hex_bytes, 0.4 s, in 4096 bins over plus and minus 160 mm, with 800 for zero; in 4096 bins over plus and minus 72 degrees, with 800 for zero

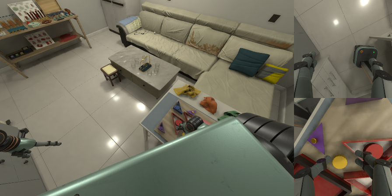R 277 788 203, 0 100 2, -6 -2 100, 60, tips 0 -39 145, 12 38 147, -12 38 146. L -573 605 70, 0 100 0, 94 0 34, 126, tips 0 75 145, 12 -74 147, -12 -74 147. Base. Head -20 56. Camera 1635, 0 83 56, 100 0 0

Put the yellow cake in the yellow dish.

69B77D7F08017FC84A85F8008008008008008008008008007FF8067FD800800800000800800800800800800800800800800800800800800
